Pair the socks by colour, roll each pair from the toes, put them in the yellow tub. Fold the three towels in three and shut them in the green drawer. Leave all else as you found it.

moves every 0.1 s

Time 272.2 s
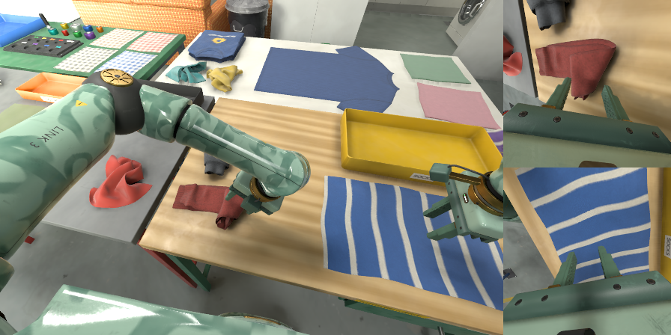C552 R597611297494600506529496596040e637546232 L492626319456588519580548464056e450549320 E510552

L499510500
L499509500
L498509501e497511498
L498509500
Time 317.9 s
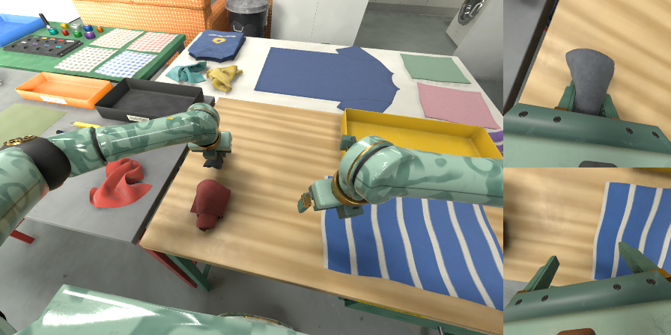C552 R543611310501596527599495514108e612555276 L474630367502591541600500495033e411570308 E510552

R486501502502504501500 L492483503
R481501504502505501500 L487478505
R478501504503506501500 L485476506
R477501505503506501500 L484477506
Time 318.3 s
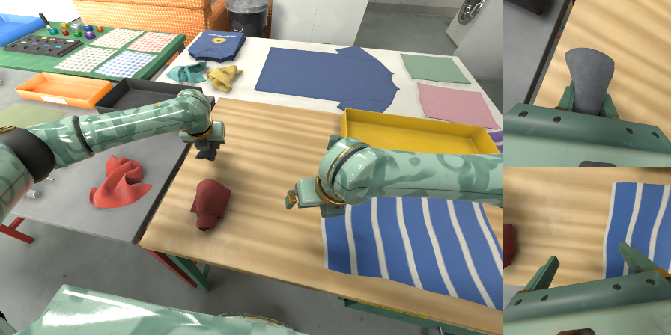C552 R536611311502595530600496506108e605556282 L469621369502591541600500495033e407564308 E510552

R476501505503506501500 L483479506
R476501505503506501500 L482483507
R475502504503506501500 L478485508
R474503504503507501500 L476488507
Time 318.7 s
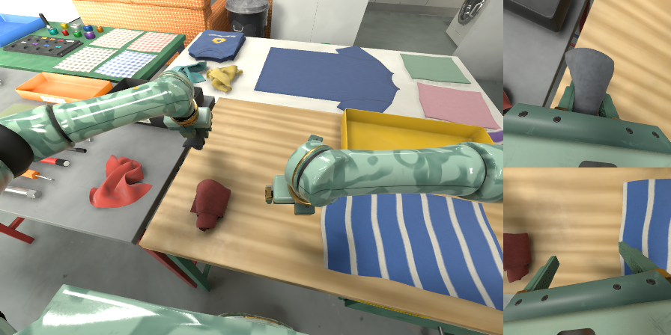C552 R525612314504594534600497496108e594556289 L461614372502591541600500495033e401560307 E510552

R473502505504507501500 L474488508
R473502504504506501500 L473489509
R475502503504506501500 L475491508
R481502502503504501500 L480493506
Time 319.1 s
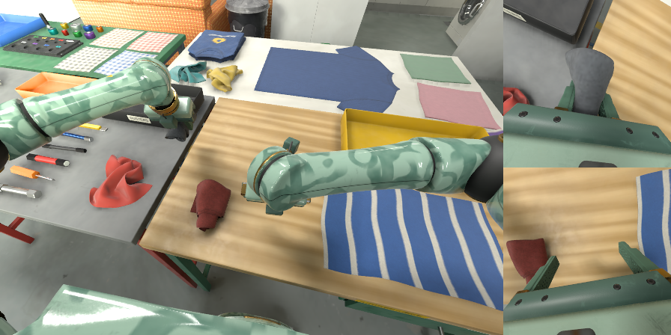C552 R513614316507592539599499485108e581556294 L449609376502591541600500495033e395557304 E510552

R486501501502503501500 L485495504
R493500500 L493498502
hold
hold
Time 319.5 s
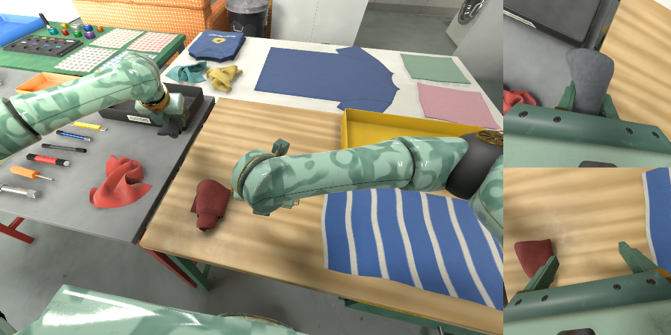C552 R509614317507591540598500483108e577557295 L445608377502591541600500495033e394556303 E510552

hold
L500499499
hold
hold
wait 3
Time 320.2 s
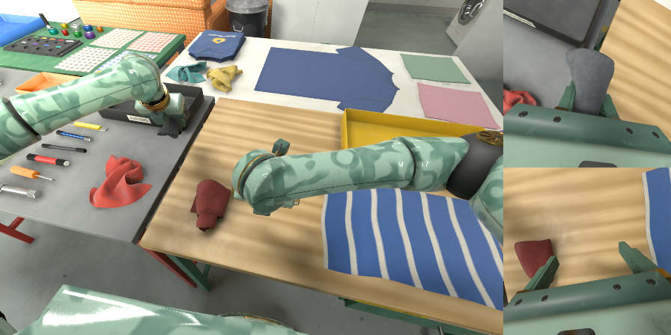C552 R509614317507591540599500483108e577557295 L445608377502591541600500495033e394556303 E510552

R488501501
R476502502
R469502503e470506503 L499499500
R466503504
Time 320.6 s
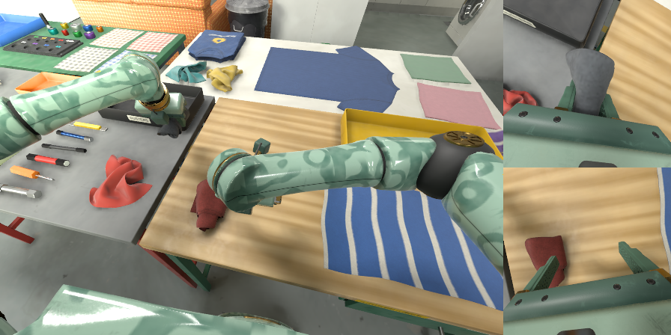C552 R499615318508592540598499483108e568558296 L445608377502591541600500495033e394556303 E510552

R465505504
R464506505
R465507504
R468508504
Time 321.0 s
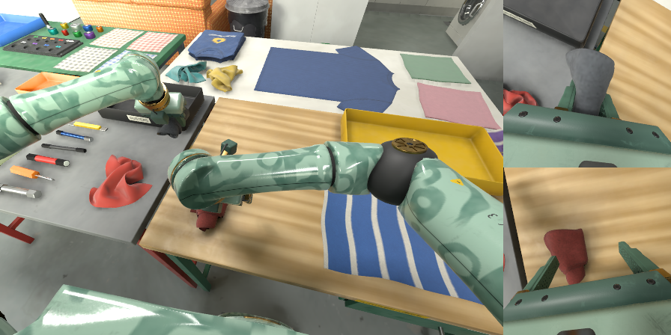C552 R483618320508592539598499482108e552560296 L445608377502591541600500495033e394556303 E510552

R472509504
R478509503
R484510503
R489512503
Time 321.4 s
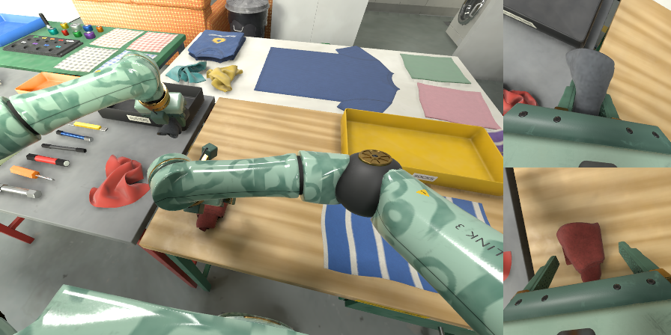C552 R474623322508592540598499482108e542563293 L445608377502591541600500495033e394556303 E510552

R493515504
R495516503
R497516503
R499514502
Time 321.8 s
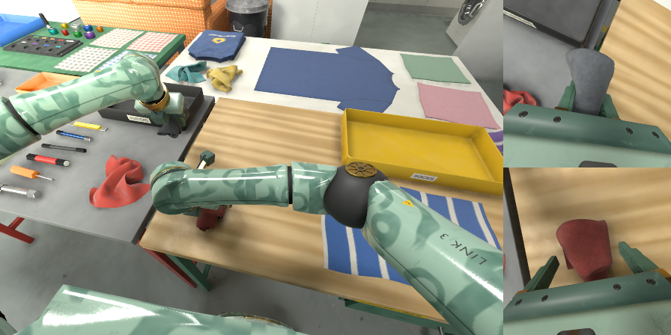C552 R472630324508591540598499483108e538567290 L445608377502591541600500495033e394556303 E510552

R500512501
R500511501
R500511500
R500510500
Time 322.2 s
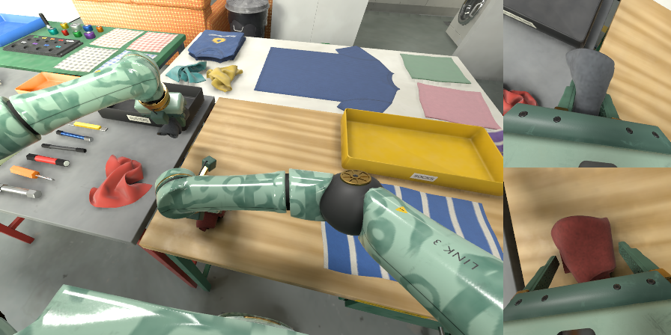C552 R472636324507591540599500483108e537570289 L445608377502591541600500495033e394556303 E510552

R501507500
R501504500
R500502500
hold
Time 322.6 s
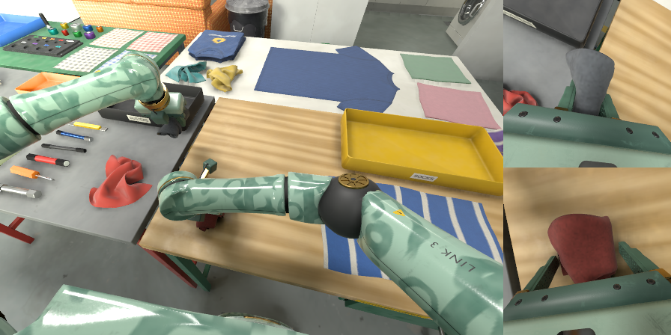C552 R472637324507591540598500483108e537571288 L445608377502591541600500495033e394556303 E510552

hold
hold
R499499500500500500470
R497499501
hold
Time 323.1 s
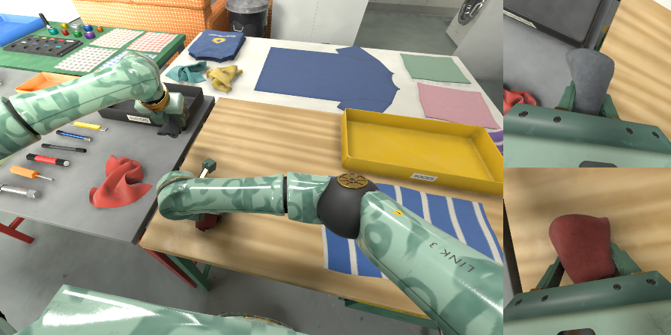C552 R471637325507591540598500483078e536571288 L445608377502591541600500495033e394556303 E510552

hold
hold
R500500499
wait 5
R498499500500500500490
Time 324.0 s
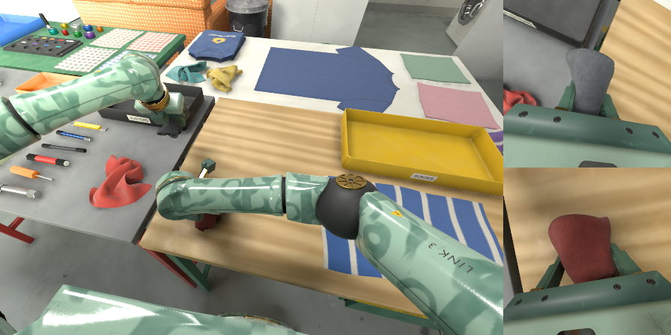C552 R471637325507591540599500483078e536571288 L445608377502591541600500495033e394556303 E510552

R496499501500500500490
R497500500500500500490
R500500500501500500490
R501500500501500500490
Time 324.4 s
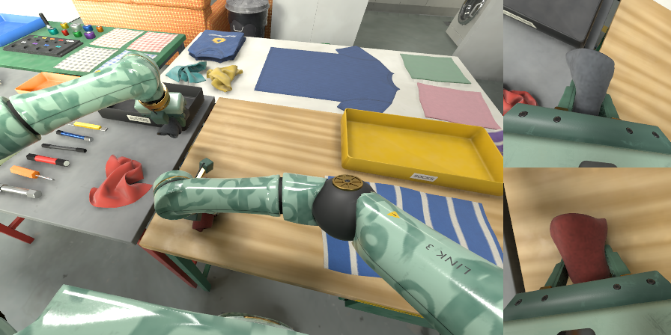C552 R470637325507591540599500483058e535571288 L445608377502591541600500495033e394556303 E510552

R501500500500500500493
hold
hold
hold
R498499500500500501480
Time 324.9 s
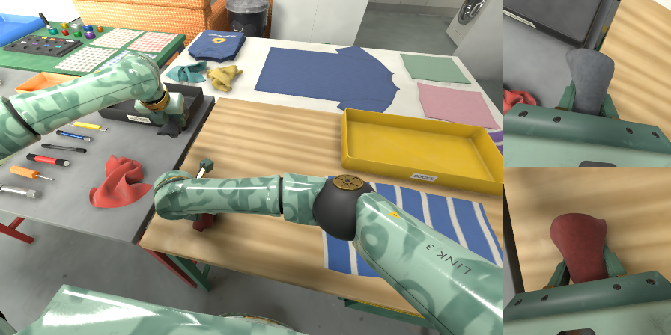C552 R470637325507591540599499483051e535571288 L445608377502591541600500495033e394556303 E510552

R496499500
hold
hold
hold
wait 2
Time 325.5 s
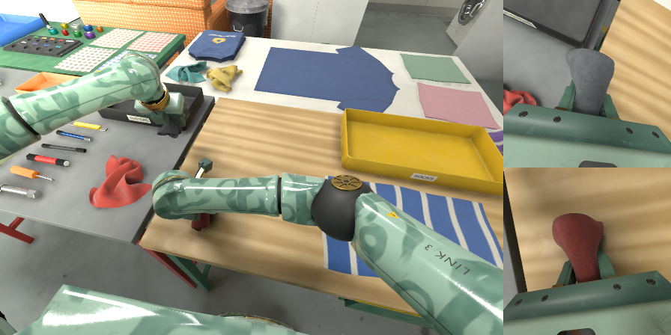C552 R469637325507591540599500483032e534571287 L445608377502591541600500495033e394556303 E510552

R500498500
R500495500
R500493500
R500492500
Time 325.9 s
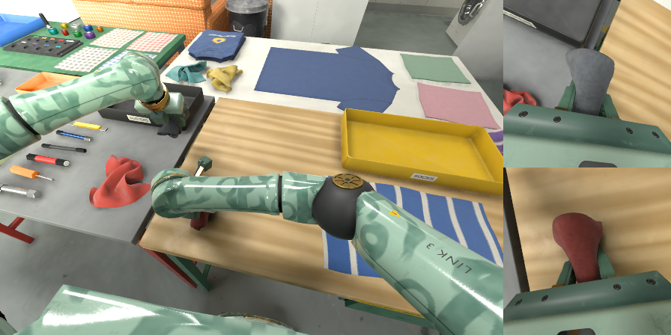C552 R469635325507591540599500483032e534570288 L445608377502591541600500495033e394556303 E510552

R500490499
R500490499
R501490500
R500490500
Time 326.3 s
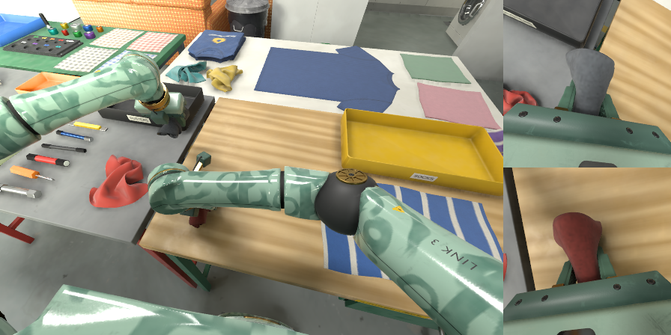C552 R469631325507591540599500483032e535568289 L445608377502591541600500495033e394556303 E510552

R500491499
R500492499
R500493500
R500495500
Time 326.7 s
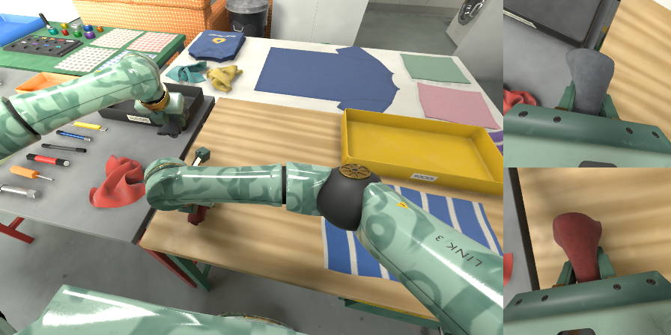C552 R469628325507591540599500483032e536567290 L445608377502591541600500495033e394556303 E510552

hold
hold
hold
R508491500 L503499498
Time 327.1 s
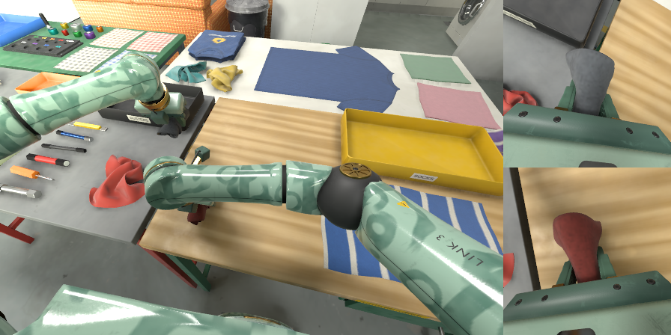C552 R470627325507591540599500483032e536567290 L445608377502591541600500495033e394556303 E510552

R516483500 L506499496
R523479501 L510499495
R527476502 L512500494
R530476503 L513500494
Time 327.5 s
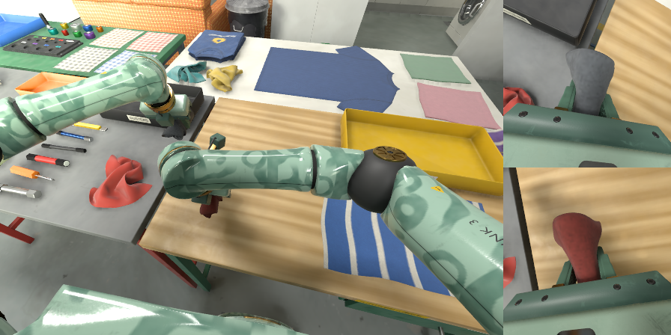C552 R480617326506591541599501483032e546563294 L450608375502591541600500495033e395556303 E510552

R532479503 L514499493
R533484503 L515499492
R534489503 L516499492
R536493504 L519499491
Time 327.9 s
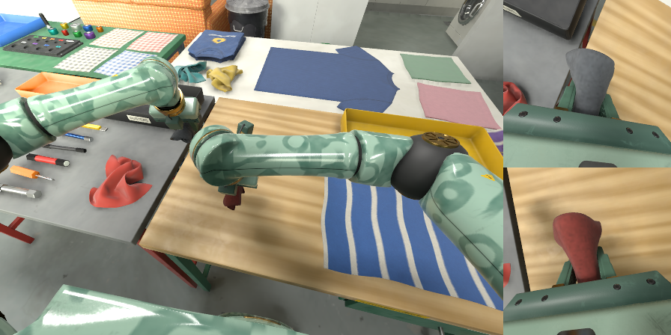C552 R494611327506591541599501483032e561559297 L456608372502591541600500495033e397557305 E510552

R538496505 L523500489500501500500
R540497506 L526500488500502500500
R543496506 L528499486
R546496507 L530499485500502499500
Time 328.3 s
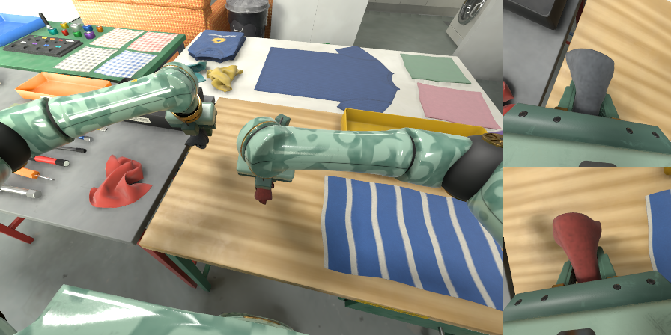C552 R513609330506591540599501483032e578557295 L468608366503591541600500493033e402558308 E510552

R547497508 L533499484e518499510
R546498508 L534500484499502500500
R546498507 L534499484499503500500
R545498507 L533499484500503500500
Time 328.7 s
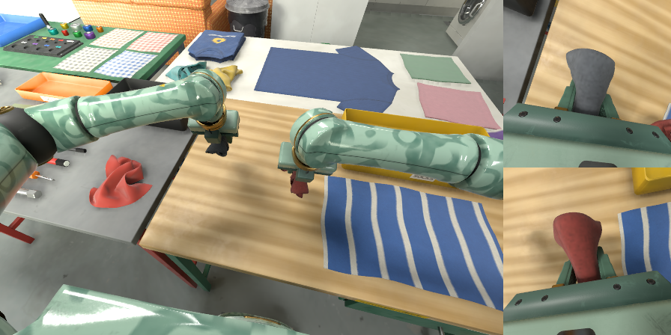C552 R531609333506591540599501483032e596557288 L481608360505591540599500489033e411559312 E510552

R543498507 L533499485500503500500
R540498506 L531500486500503500500
R536498506 L528500486500502500500
R532499506 L525499488500502500500
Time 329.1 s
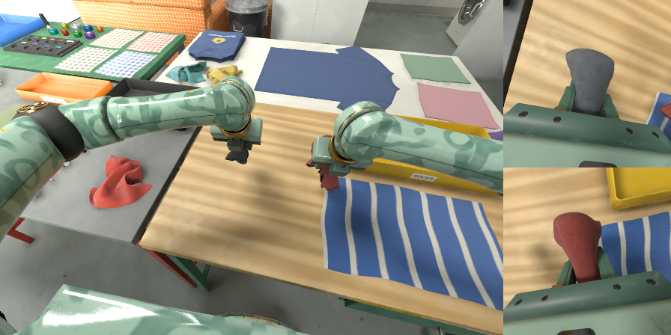C552 R550608336506591540599501483032e608556279 L496608353506591540599500485033e421559315 E510552

R528499505 L522499489500502500500
R523499504 L518500491500502500500
R517499503 L514500493
R509499501 L507499496
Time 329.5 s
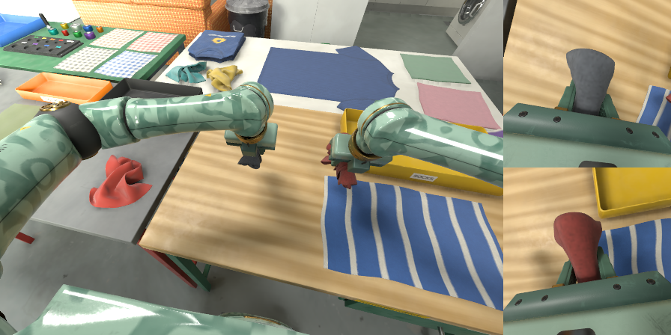C552 R559608338507591540599500483032e614556274 L503608350507591540599500483033e427560317 E510552

hold
hold
hold
hold
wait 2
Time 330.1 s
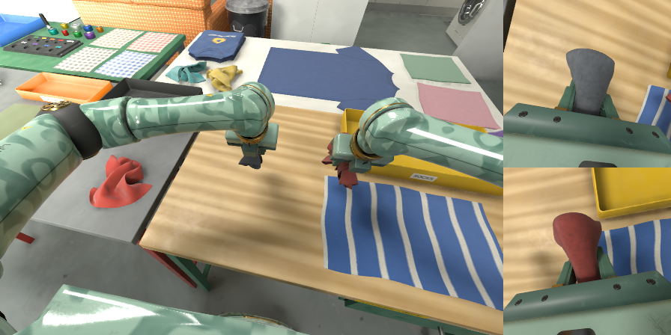C552 R560608338507591540599500483032e615556274 L503608349507591540599500483033e428560317 E510552

B500499500
B500497500
B500495500
B500494500
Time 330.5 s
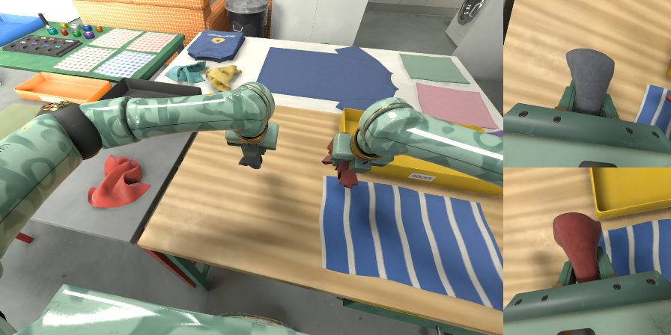C552 R560608338507591540599500483032e614556274 L503608349507591540599500483033e427560317 E510552

B500493500
B500492500
B501491500
B501490499
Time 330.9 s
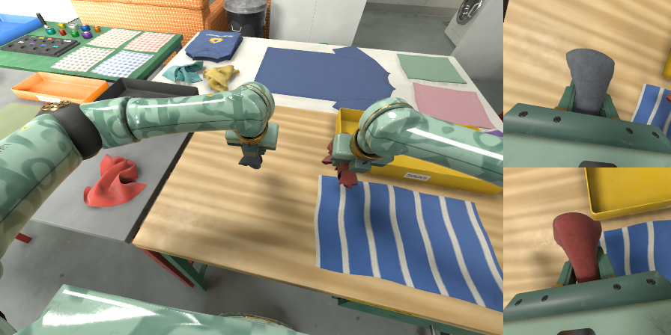C552 R560608338507591540599500483032e614556274 L504608350507591540599500483033e427560317 E510552

B501490499
B501490500
B500490500
B500491500
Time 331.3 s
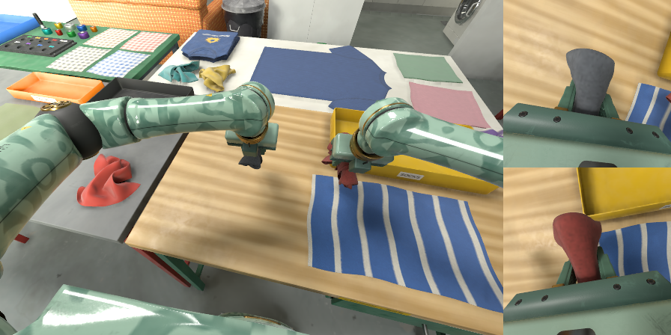C552 R560608338507591540599500483032e614556274 L503608349507591540599500483033e427560317 E510552

B501491500
B501492500
B500493500
B500494500
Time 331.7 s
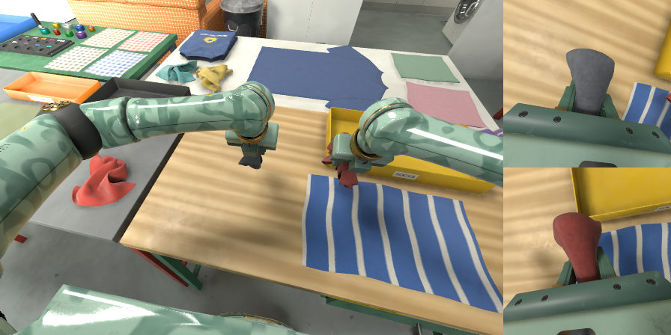C552 R560608338507591540599500483032e614556274 L503608349507591540599500483033e428560317 E510552

L500499499 B500495500
B500497499
hold
B500495500
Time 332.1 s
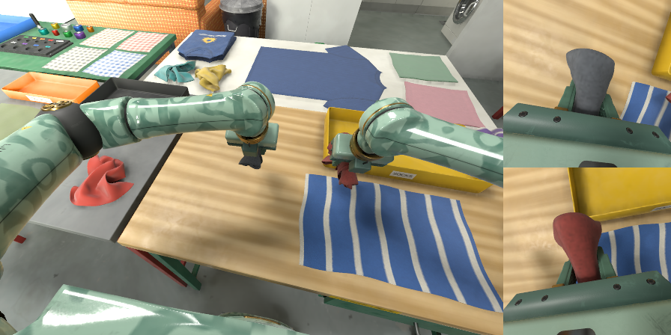C552 R560608338507591540599500483032e615556274 L504608349507591540599500483033e428560317 E510552

B501485500
B502473499
B502466499
B502466499
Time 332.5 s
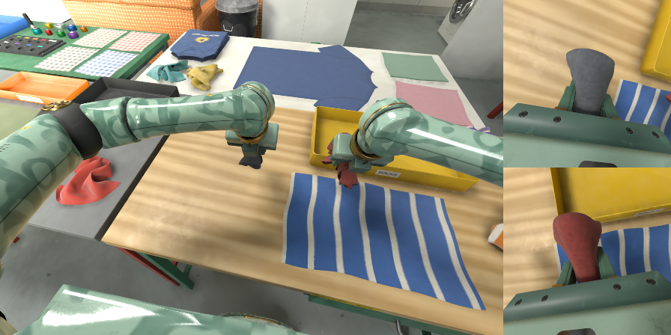C552 R560608338507591540599500483032e614556274 L504608349507591540599500483033e428560317 E510552

B502475500
hold
B500498500
B500499499
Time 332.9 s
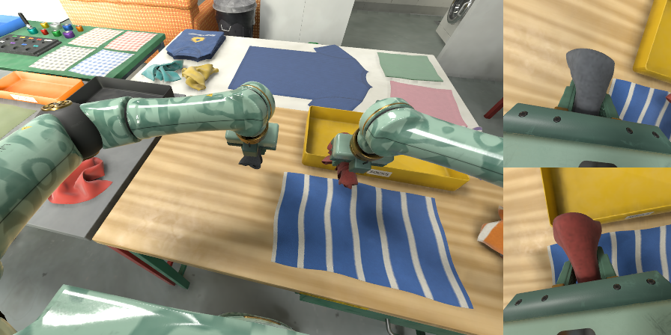C552 R560608338507591540599500483032e616556274 L504608349507591540599500483033e429560317 E510552

B500498500
B500497500
B500497500
B500497500
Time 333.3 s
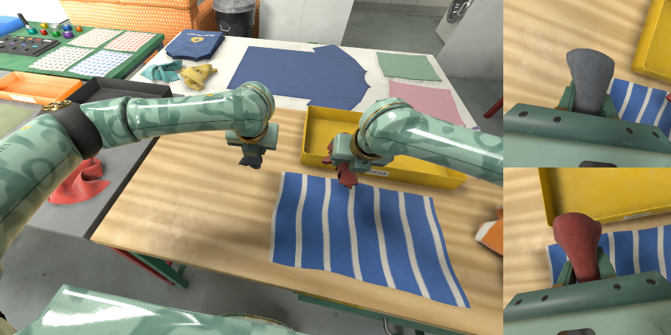C552 R560608338507591540599500483032e615556274 L504608349507591540599500483033e428560317 E510552

B500497500
B500496500
B500495500
B501494500
